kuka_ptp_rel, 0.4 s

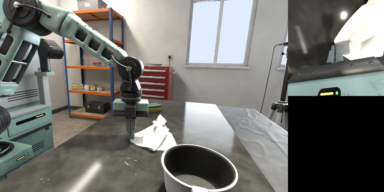R joints -36 22 -22 102 10 57 84, 670 35 14, -1 0 -100, 96 28 -1, 2. Torso joints 391. Camera 840 -418 253, -26 94 -21, 96 27 2

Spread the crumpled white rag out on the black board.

PTP_REL {A1 0.75, A2 -9.63, A3 -0.46, A4 4.00, A5 -4.16, A6 4.62, A7 -6.77}
GRIP(0.0)
